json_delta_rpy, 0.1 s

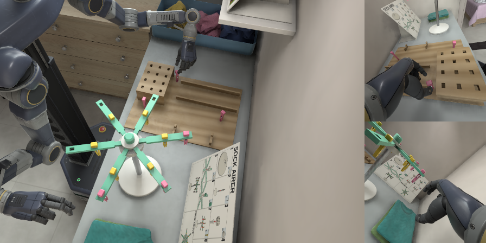R 255 -476 1054, 59 -2 -81, 79 21 57, 70, tips 15 4 125, 24 89 126, 6 89 125, -10 40 66, -21 39 60. L 410 297 892, -31 -15 -94, -44 90 0, 21, tips 15 -22 124, 15 -71 125, 7 -44 74, -10 -40 66, -21 -39 59. Base. Camera 623 -575 1893, -10 50 -86, 97 25 3

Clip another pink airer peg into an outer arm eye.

{"right": {"grip": 0.74}, "left": {"position": {"x": -0.6, "y": -0.5, "z": -1.9}, "rotation": {"roll": -0.2, "pitch": -0.2, "yaw": 0.0}, "grip": 0.20, "thumb": {"thumb_x": -0.1, "thumb_y": -1.6, "thumb_z": 0.0}, "index": {"index_x": 0.0, "index_y": 0.9, "index_z": 0.0}}}
